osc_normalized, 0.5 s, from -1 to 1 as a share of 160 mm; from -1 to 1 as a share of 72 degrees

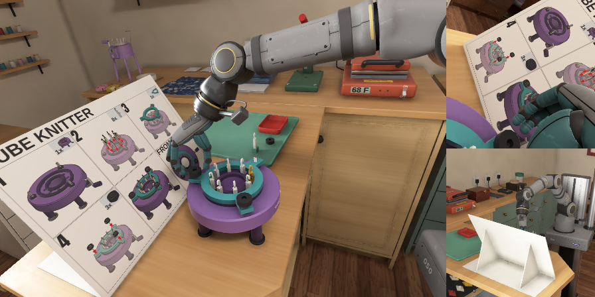R 616 -97 131, -1 0 -100, 94 33 -1, 36, tips 13 15 105, 17 63 105, 4 63 105. Base. Camera 439 299 425, 23 -82 -52, -97 -20 -11

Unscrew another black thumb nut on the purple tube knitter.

[0.008, -0.007, -0.002, 0.001, 0.000, -0.711, 0.10, 0.000, 0.000, 0.000, 0.000, 0.000, 0.000, 0.000, 0.000, 0.000, 0.000, 0.000, 0.000]
